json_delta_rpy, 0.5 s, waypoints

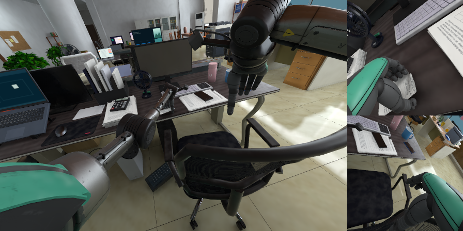R 528 69 1023, 0 0 -100, 100 0 0, 96, tips 15 -12 123, 21 106 124, 4 106 125, -13 107 122, -28 104 102. L 732 462 765, 2 1 -100, -58 -82 -2, 58, tips 15 -10 124, 21 -84 126, 4 -84 126, -12 -81 122, -27 -83 109. Camera 179 47 1221, 65 47 -60, 50 -86 -12

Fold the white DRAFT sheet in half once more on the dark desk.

{"right": {"position": {"x": 0.6, "y": 0.4, "z": -0.3}}, "left": {"position": {"x": -4.1, "y": -4.8, "z": -2.8}, "rotation": {"roll": 0.1, "pitch": 0.1, "yaw": 0.1}, "grip": 0.34, "thumb": {"thumb_x": 1.5, "thumb_y": -15.8, "thumb_z": -1.5}, "index": {"index_x": 0.0, "index_y": 11.0, "index_z": -0.8}, "middle": {"middle_x": 0.1, "middle_y": 9.6, "middle_z": -0.9}, "ring": {"ring_x": 0.0, "ring_y": 7.9, "ring_z": -0.7}, "little": {"little_x": 0.0, "little_y": 8.6, "little_z": 0.0}}}
